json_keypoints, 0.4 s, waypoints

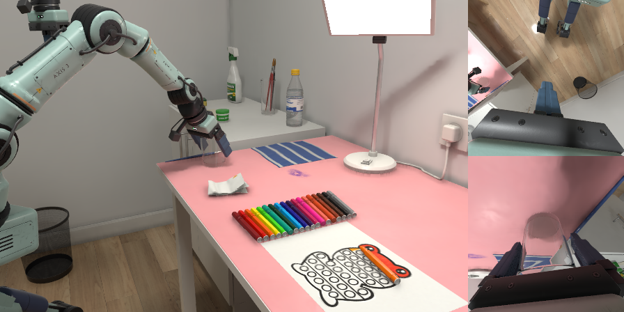R 509 -391 48, 48 -18 -86, 35 94 0, 94. L 296 -27 334, 0 0 -100, 0 100 0, 0. Camera -572 -891 425, 88 36 -32, 37 -93 -3
{"right": {"points": [451.3, -369.0, 151.0, 489.5, -444.2, 48.3, 529.3, -337.4, 48.2]}, "left": {"points": [295.5, -27.5, 453.5, 295.6, -17.4, 333.5, 295.6, -37.4, 333.5]}}

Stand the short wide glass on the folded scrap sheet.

{"right": {"points": [450.9, -370.0, 150.4, 493.3, -434.0, 47.7, 524.8, -349.6, 47.6]}, "left": {"points": [295.3, -27.4, 453.7, 295.3, -17.4, 333.7, 295.3, -37.4, 333.7]}}
